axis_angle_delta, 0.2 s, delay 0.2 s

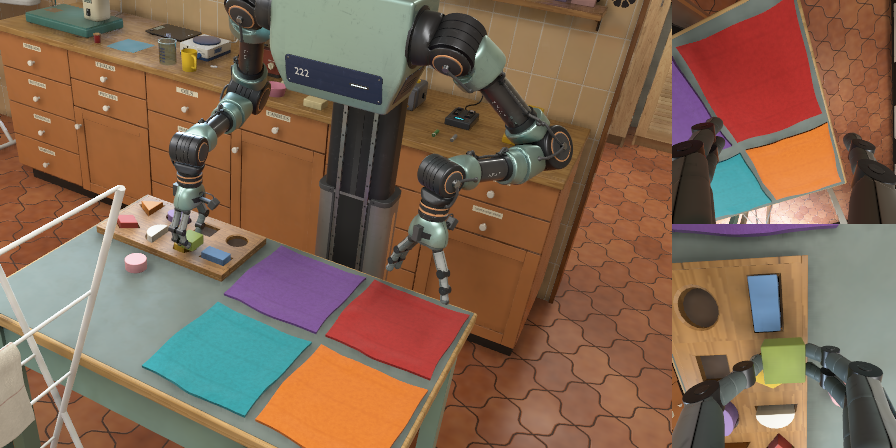R 244 -288 894, 0 0 -100, 100 -1 0, 40, tips 0 -29 146, 12 28 147, -12 28 147. L 249 295 999, 11 0 -99, 42 91 5, 126, tips 0 75 145, 12 -74 147, -12 -74 147. Base. Camera 1385 583 1811, -79 -34 -52, -44 89 9

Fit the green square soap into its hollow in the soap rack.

right position: -8.0 -2.2 -0.3; rotation: 0.10 0.99 0.01 0.2; gripper: 2.5; thumb: 0.0 1.4 -0.3; index: 0.0 -1.1 -0.2; middle: 0.0 -1.1 -0.2
left position: 0.0 0.0 0.0; rotation: -0.37 0.93 -0.03 0.1
base: 0.0 0.0 0.0
